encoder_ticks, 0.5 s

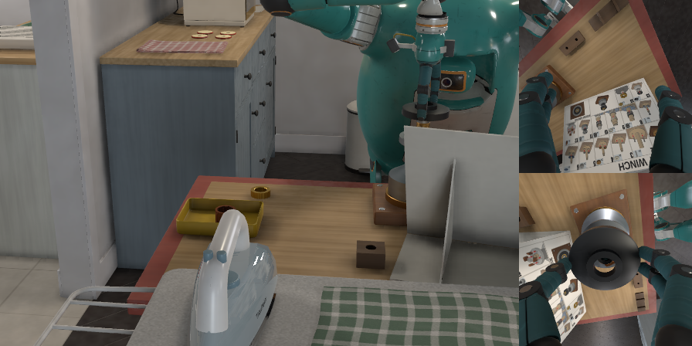R joints 116 69 -72 118 110 -93 -83, 407 -147 230, 0 0 -100, -93 36 0, 84, tips 0 -52 146, 12 48 147, -12 50 147. L joints 117 62 -64 95 -71 106 106, 479 151 304, 0 0 -100, 75 67 0, 126, tips 0 75 145, 12 -74 147, -12 -74 147. Torso joints 433. Camera 1777 -532 610, -93 4 -35, 4 100 0
3368,2833,1226,3391,3297,995,1106,84,0,-52,146,12,48,147,-12,50,147,3385,2749,1314,3132,1236,3256,3254,126,0,75,145,12,-74,147,-12,-74,147,433

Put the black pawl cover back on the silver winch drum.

3361,2835,1224,3400,3290,1001,1108,70,0,-35,145,12,35,147,-12,36,147,3385,2749,1314,3133,1236,3256,3254,126,0,75,145,12,-74,147,-12,-74,147,433
